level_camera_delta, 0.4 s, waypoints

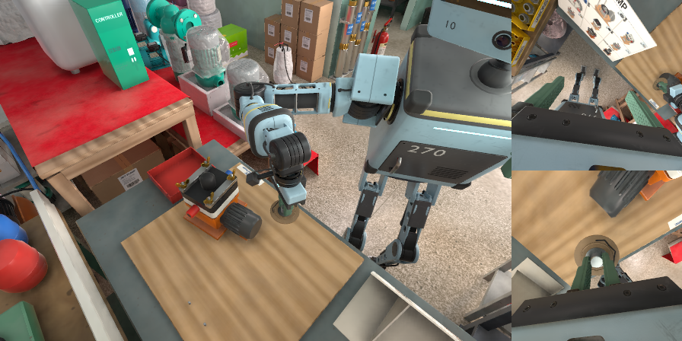R 59 605 413, 0 100 -1, -35 1 94, 21. L 414 293 242, 0 100 0, -96 0 28, 110. Base. Camera 772, -3 74 67, 100 3 0

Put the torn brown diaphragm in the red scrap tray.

R398435584500500500480 L500500500 B500500500
